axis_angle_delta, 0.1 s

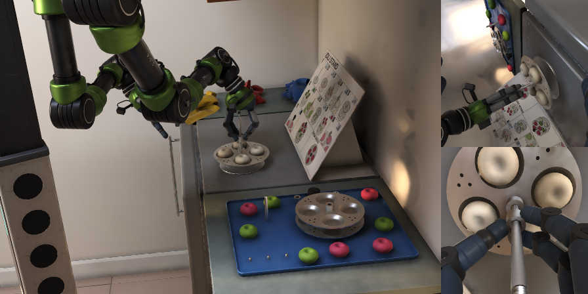R 541 123 949, -3 -1 -100, -77 64 2, 6, tips 0 -13 145, 12 14 147, -12 5 145. L 345 299 985, 18 -92 -35, 30 39 -87, 126, tips 0 75 145, 12 -74 147, -12 -74 147. Base. Camera -230 -1378 1704, 38 82 -42, 89 -45 -7

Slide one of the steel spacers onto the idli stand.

right position: 0.0 0.0 0.0; gripper: 0.0; thumb: 0.0 0.2 0.0; index: 0.0 -0.3 -0.1
left position: 0.0 0.0 0.0; rotation: 0.18 -0.98 -0.02 0.1
base: 0.0 0.0 0.0
